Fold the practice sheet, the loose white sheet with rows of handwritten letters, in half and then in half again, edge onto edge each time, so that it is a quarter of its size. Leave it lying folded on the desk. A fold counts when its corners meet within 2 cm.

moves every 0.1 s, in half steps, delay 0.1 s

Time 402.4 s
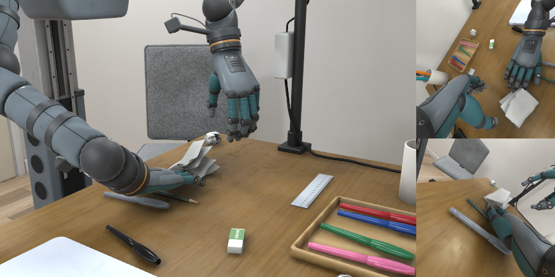C517 R477592431516597517543478588032t555604574i527646594m504656598r482645597l460623585e411521430 L504553459484595525454470584074t515498625i521408625m504409625r488408621l472408608e519478529

L465494525496490502500
L464496528496490502500
L461498529497488499500
L461500529498484496500
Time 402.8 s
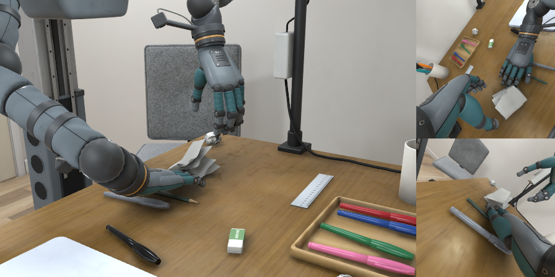C517 R477592431517597517543477588032t555604574i526646594m504657598r482645597l460623585e412521430 L496552464481596521448472581081t515501624i521406625m504406625r488405621l472404607e520478532

R497508504 L460502532498482496500e499508498
L461508534500484496500
R496508502 L462512533499484494500
L471518527500488496500
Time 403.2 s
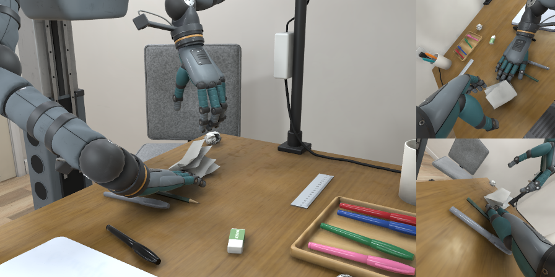C517 R477592431517597517543477587033t555604574i526646593m504657597r482645597l460623585e412521430 L488553470482597518437475574081t515501624i521405625m504406625r488405621l472404607e520480532

Rr500500501 L483524519501494497500
L490528511
L495530509
R496510502 L498520505
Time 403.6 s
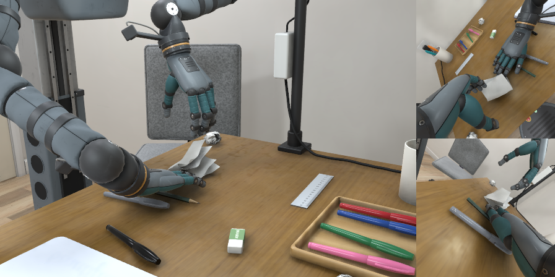C517 R477592431517597517543477587033t555604574i526646593m504657597r482646597l460623585e412521430 L484558474483597517432477570081t515501624i521405625m504406625r488405621l472404607e519485531

hold
hold
L501500502
hold
L503508505497500499500
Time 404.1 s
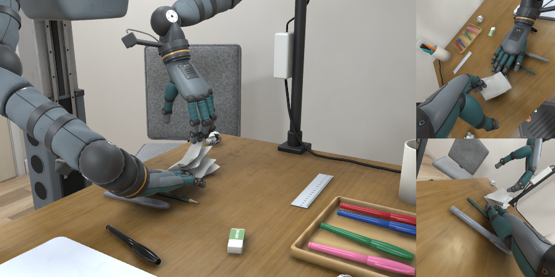C517 R477593431517597518543477587033t555604574i526647593m504657597r482646597l460623585e412521430 L483560475483597517433476570081t515501624i521405625m504406625r488405621l472404607e518487532

L503516507496500497500
L505520506496500495500
L504520505496500495500e499506503
L504518503494500496500
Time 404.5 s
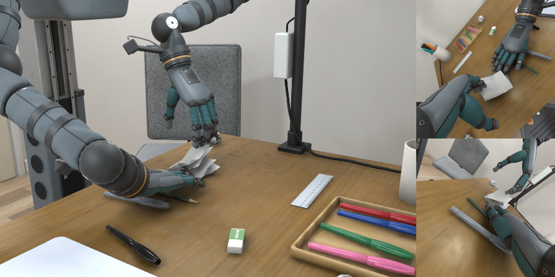C517 R477593431517597518543477587033t555604574i526647593m504657597r482646597l460623585e412521430 L485564476486598514432480571081t515501624i521405625m504406625r488405621l472404607e518489533

L504516500494500496500
L504518498496502495500
L505518497496502495500
L505518497496502495500
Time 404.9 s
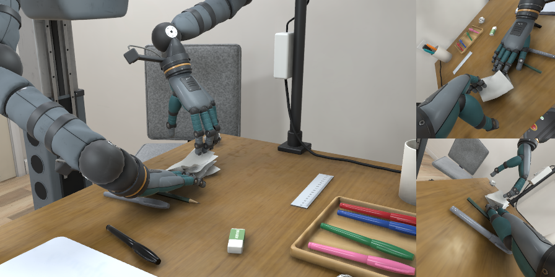C517 R477593431517597518543477587033t555604574i526647593m504657597r482646597l460623585e412521430 L486568475489599511432485572081t515501624i521405625m504406625r488405621l472404607e517491533

L506518499496504495500
L504516498496506495500
L504516498496506497500
L505516497496506497500
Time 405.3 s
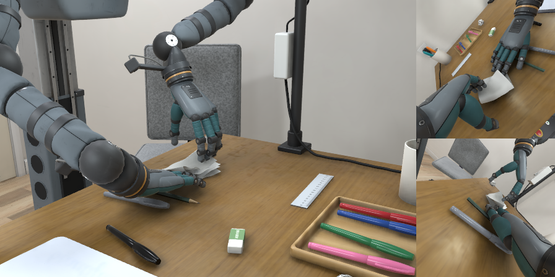C517 R477593431517597518543477587033t555604574i526647593m504657597r482646597l460623585e412521430 L487572474492599508434489574081t515501624i521405625m504406625r488405621l472404607e516493534

L505514497494504496500
L503508501496502497500
L501502502
hold
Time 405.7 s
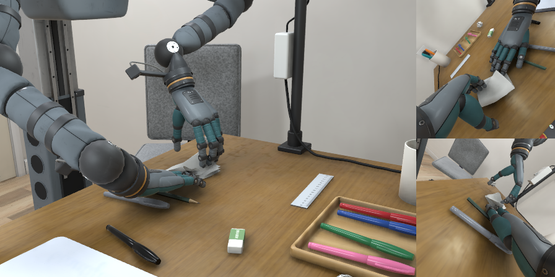C517 R477593431517597518543477587033t555604574i526647593m504657597r482646597l460623585e412521430 L488574473494600506436492576081t515501624i521405625m504406625r488405621l472404607e516495535

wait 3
L500498500
hold
hold
L498500501
hold
hold
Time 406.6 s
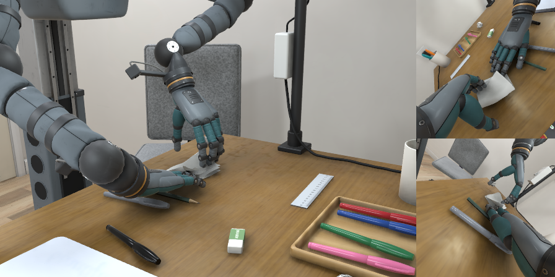C517 R477593431517597518543477587033t555604574i526647593m504657597r482646597l460623585e412521430 L488574473494600506436492576081t515501624i521405625m504406625r488405621l472404607e516495534

L496504506497500499500
L493510510496500497500
L492514511496500497500
L493514510496500497500e496508500
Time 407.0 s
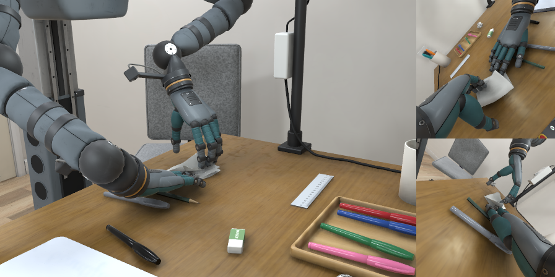C517 R477593431517597518543477587033t555604574i526646593m504657597r482646597l460623585e412521430 L487575474496600504436494577081t515501624i521405625m504405625r488405621l472404607e515496535

hold
hold
R496510502
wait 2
L499502503m501501500
